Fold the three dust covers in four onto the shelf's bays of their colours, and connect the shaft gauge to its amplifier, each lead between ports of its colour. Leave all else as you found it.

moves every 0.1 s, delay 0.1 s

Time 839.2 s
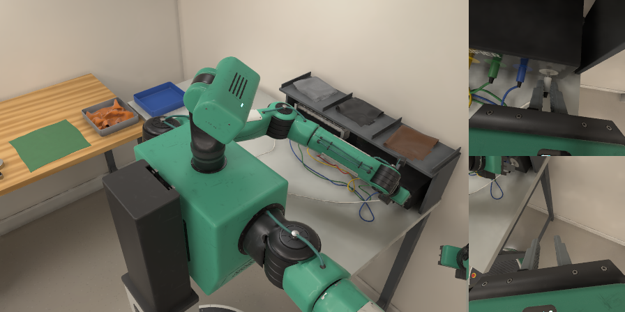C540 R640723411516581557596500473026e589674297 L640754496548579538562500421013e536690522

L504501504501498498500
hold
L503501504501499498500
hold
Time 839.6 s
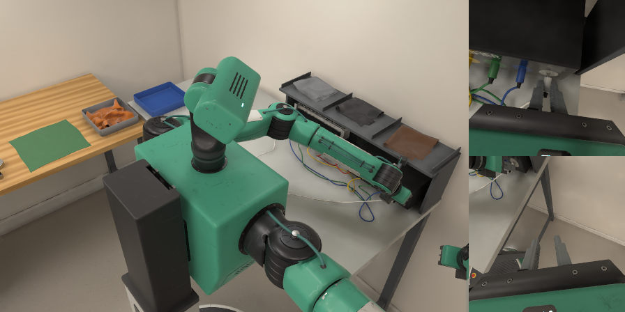C540 R641723411516581557596500473026e589674297 L640754496547580538563500422013e536690521

hold
L503500504500500500500
L503500504498500501500
L503500504499498500500
L503501503501497498500
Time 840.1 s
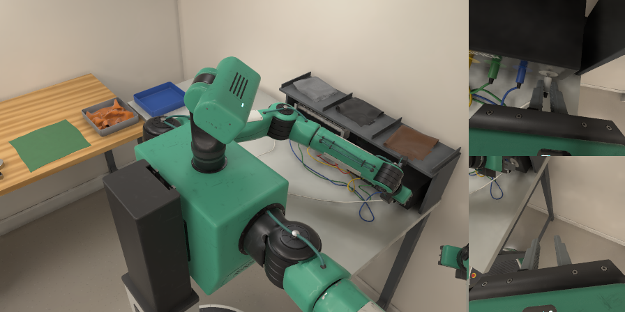C540 R641724411516581557596500473026e589674297 L640754496545581538564500423013e536690521

L503501503503498497500
L503501503503499496500
L502502503503501496500
L502502503502503496500
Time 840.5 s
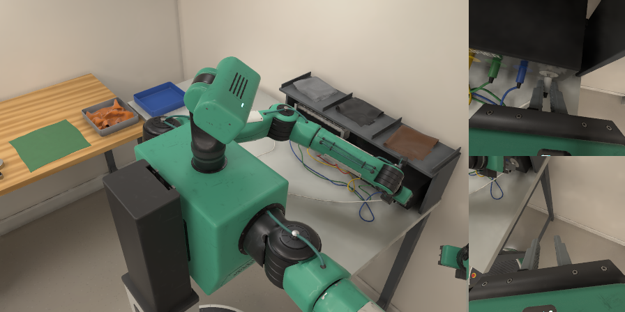C540 R640723411516581557596500473026e589674297 L641754496546579540565501424013e537690520

L502502504501504498500
L502501504500504500500
L502501503498502502500
L502500503498501503500
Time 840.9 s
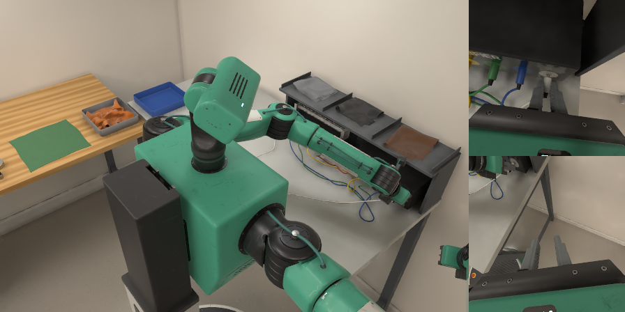C540 R641723411516581557596500473026e589674297 L641754496549578539562500422013e536690522

L501501502499499501500
L501501502501498499500
L501501502501498498500
L501501502500499499500
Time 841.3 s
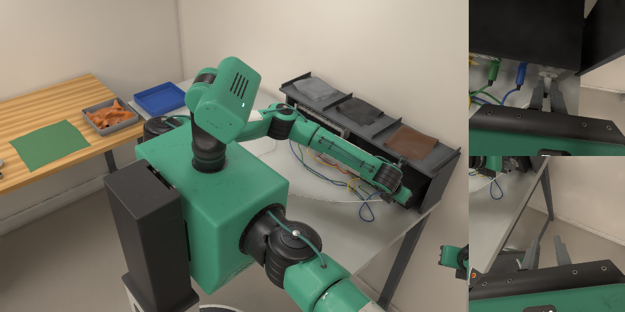C540 R641724411516581557596500473026e589674297 L641754496547579539563501422013e536690521

hold
hold
L502501503
L503501504
L504501505
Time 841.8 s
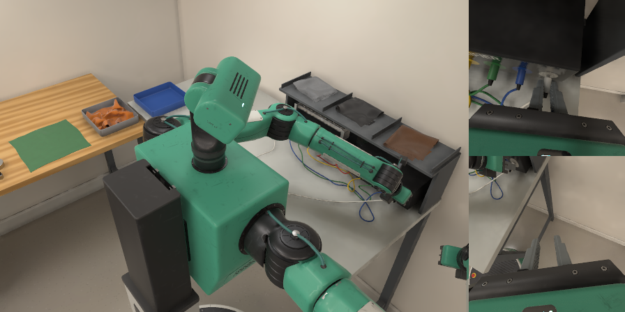C540 R641723411516581557596500473026e589674297 L641754496547579539563501423013e536690521

L505501506
L506501506
L506501506
L506501506500500499500
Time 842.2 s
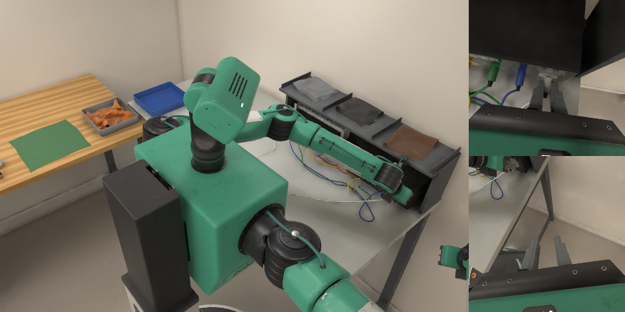C540 R640723411516581557596500473026e589674297 L641754497546580539563501423013e536690520

L505500505500500500500
L504501504500499499500
hold
L503501504501499498500
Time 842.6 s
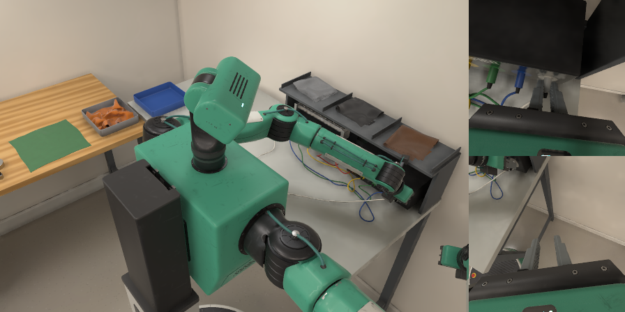C540 R641724411516581557596500473026e589674297 L642754497546580539564500423013e537691520

L503501504502499497500
L503501504502500497500
L503501504502502497500
L504501505501502498500
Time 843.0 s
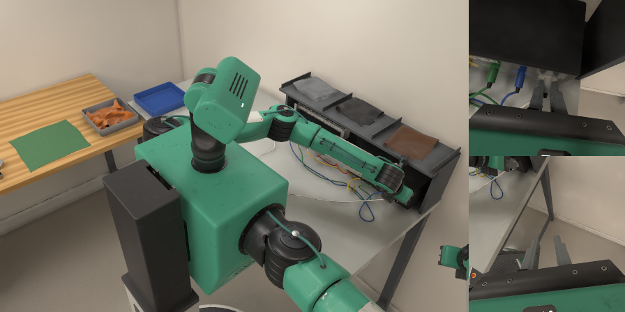C540 R641723411516581557596500473026e589674297 L642754497547579540564500423013e537691520

L504501505500502499500e501498499
L504500505500501500500
L504500505500501501500
L504501505500500500500
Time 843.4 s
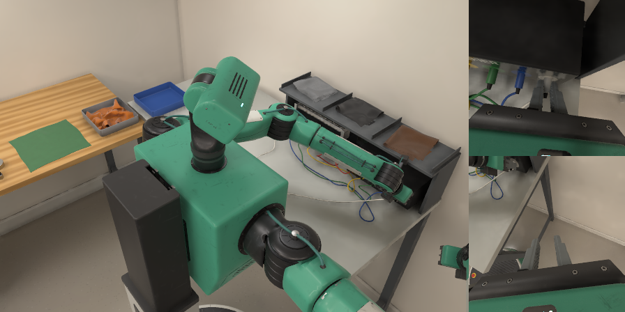C540 R640723411516581557596500473026e589674297 L642754497547579539563501422013e537690520

L504501504500499498500
hold
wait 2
L502500503
L501500502500500499500
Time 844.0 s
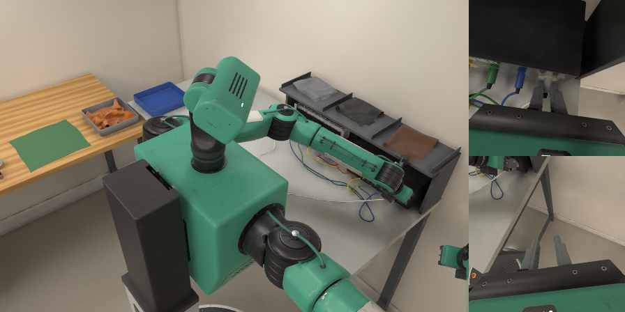C540 R640723411516581557596500473026e589674297 L642754497547580539564500423013e537690520

L500499501500500500500
L499499500
L498499500
L497499499
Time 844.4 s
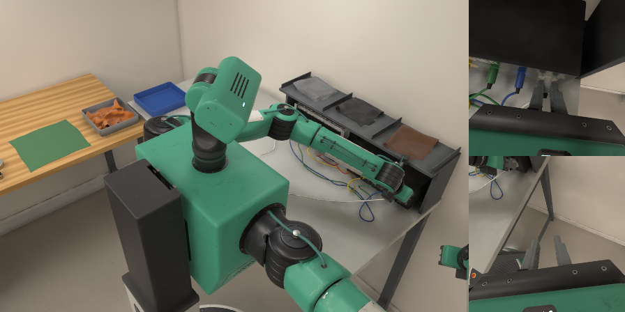C540 R641724412516581557596500473026e589674297 L642754497546580538564500423013e537690520

hold
hold
L497499498
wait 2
L498499499500500500513
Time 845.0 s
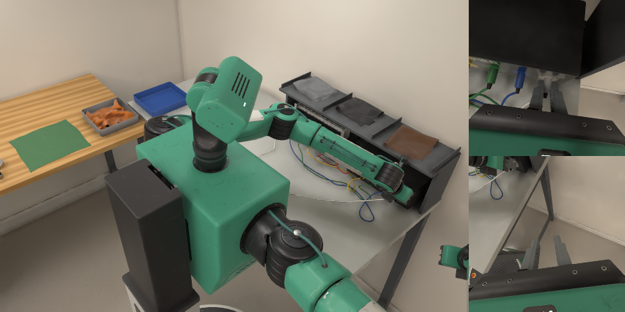C540 R641724412516581557596500473026e588674297 L642754497547580539563500423013e537690521

L498499500
hold
hold
L497496499
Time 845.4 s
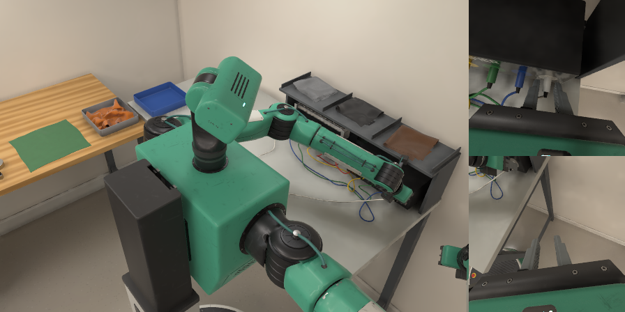C540 R641724411516581557596500473026e588674297 L642754497547580539563500423026e536690521

L494492496
L490487493
L487483491
L486481490
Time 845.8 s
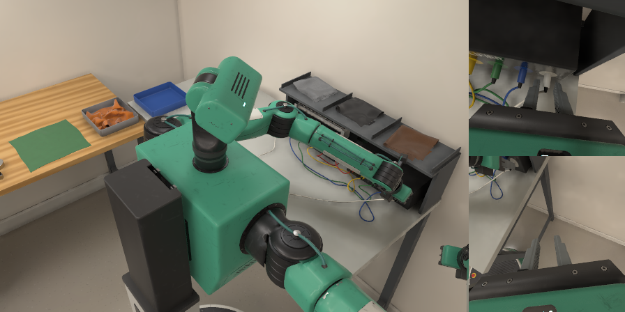C540 R641724411516581557596500473026e588674297 L639750495547580539564500423026e536688522

L486482490e499489504
L489486492e499490503
L492490496
L496495498
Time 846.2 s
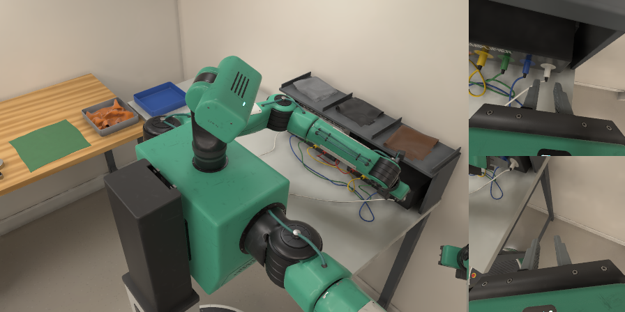C540 R641724411516581557596500473026e588674297 L635744491547580538563500423026e535684525

hold
hold
L498499500
L497498500500500500503
L492496501
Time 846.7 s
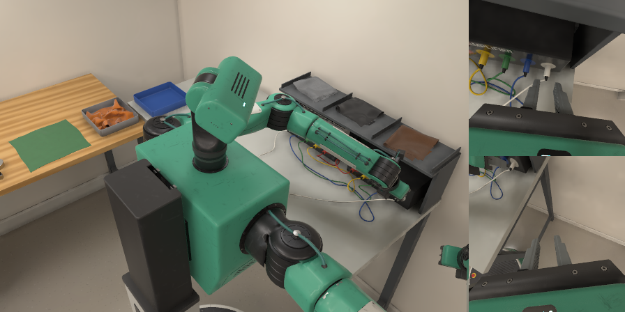C540 R641724411516581557596500473026e588674297 L634743491547580539564500423026e535683525

L485493502500500500503
L474487503
L465483505499500501505
L459480506e482488526
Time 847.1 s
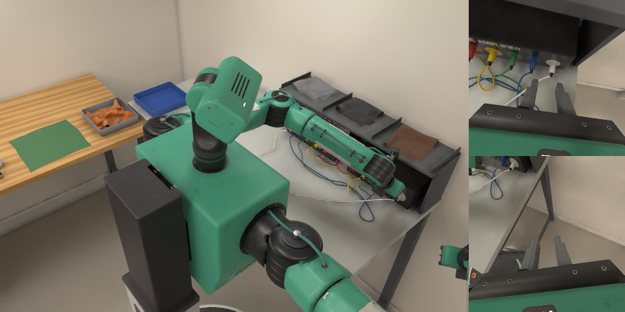C540 R641724411516581557596500473026e588674297 L629741492547580538563500423032e532682529

L457479506499500501504e480485527
Re502501502 L455480507e480486525
L455482509500500501504e478488525
L456482512
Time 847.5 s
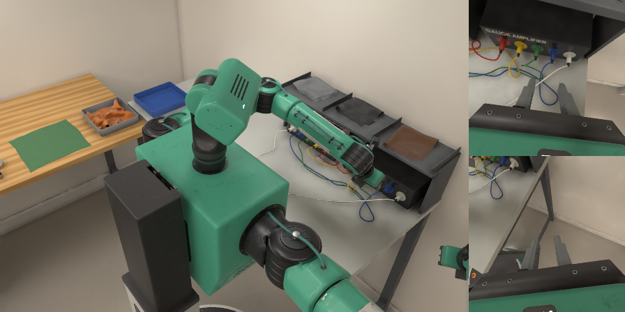C540 R641724411516581557596500473026e588675297 L611733494546581537563500422041e523677541

L455485514500500501504
L456484516
L456485516500499500503e470490524
L455486516
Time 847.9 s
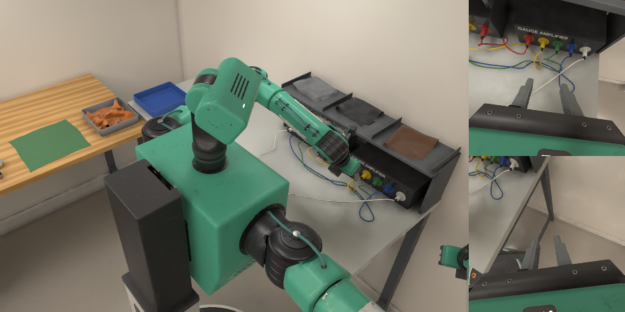C540 R641724412516581557596500473026e588674297 L593726499546581537563500422049e512672552

L455486516500500501504
L456487516500500501500
L457486516501500500503e466490517
L457486516
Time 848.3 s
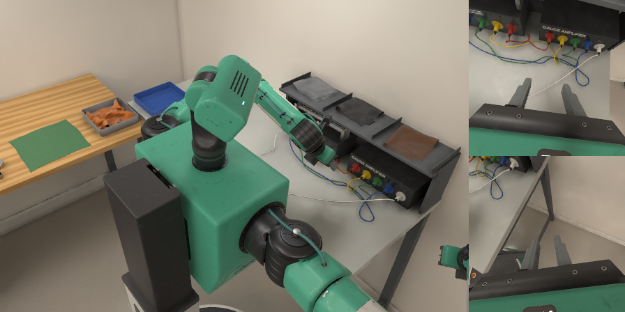C540 R641724411516581557596500473026e588673297 L575720506546581537563500423056e497669562

L461487514
L470489511
L479493508
L489497504
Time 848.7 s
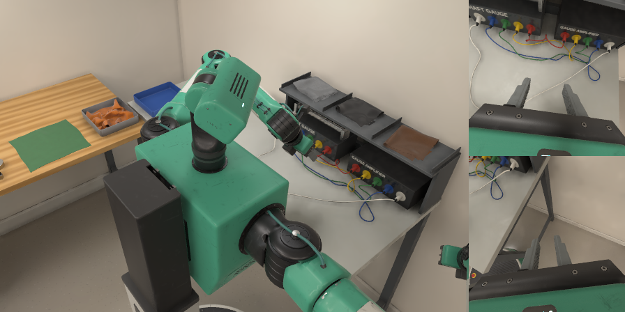C540 R641723411516581557596500473026e588674297 L560715511546580537563500422059e483666568

hold
hold
hold
hold
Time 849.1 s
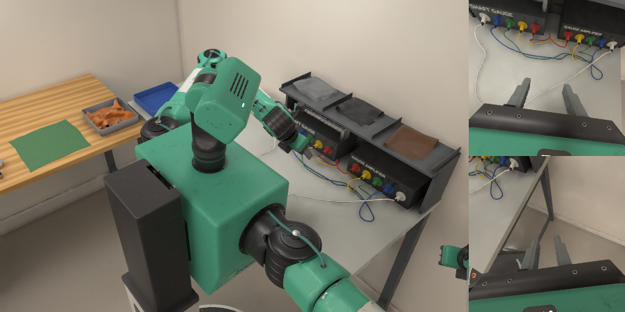C540 R641724411516581557596500473026e588674297 L557715512546581538563500422059e481666569

hold
hold
L499499500
hold
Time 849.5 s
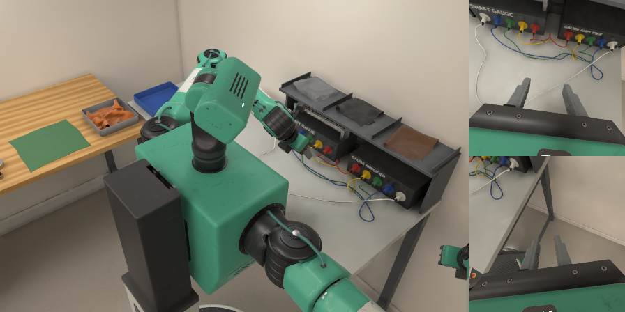C540 R641724412516581557596500473026e588674297 L557715512546581538563500423059e481666569

hold
hold
hold
hold
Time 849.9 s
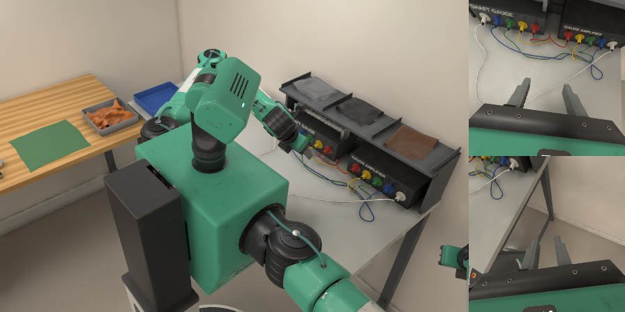C540 R641724411516581557596500473026e588674297 L557715512546581538563500423059e481666569

done
